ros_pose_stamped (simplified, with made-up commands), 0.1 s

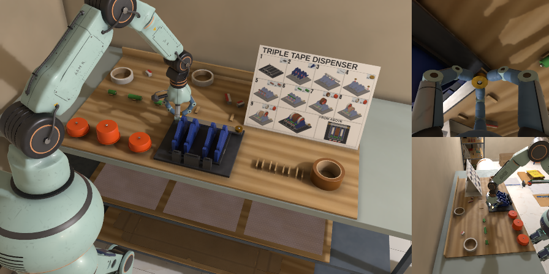R 458 -206 42, 0 0 -100, 96 27 0, 26, tips 0 -22 133, 19 11 133, -16 9 133. Base. Camera -607 -635 1035, 69 21 -69, 32 -95 3
pose: {position: {x: 0.4576, y: -0.2056, z: 0.0424}, orientation: {x: 0.604, y: 0.797, z: -0.001, w: 0.000}}
gripper: {position: 0.0257}
thumb: {thumb_x: 0.0000, thumb_y: -0.0225, thumb_z: 0.1328}
index: {index_x: 0.0187, index_y: 0.0110, index_z: 0.1325}
middle: {middle_x: -0.0160, middle_y: 0.0091, middle_z: 0.1327}
base: {forward: 0.0000, left: 0.0000, turn_left: 0.000}

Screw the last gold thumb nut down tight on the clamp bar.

pose: {position: {x: 0.4576, y: -0.2056, z: 0.0424}, orientation: {x: 0.745, y: 0.668, z: -0.001, w: 0.000}}
gripper: {position: 0.0238}
thumb: {thumb_x: 0.0000, thumb_y: -0.0215, thumb_z: 0.1328}
index: {index_x: 0.0177, index_y: 0.0100, index_z: 0.1325}
middle: {middle_x: -0.0150, middle_y: 0.0091, middle_z: 0.1327}
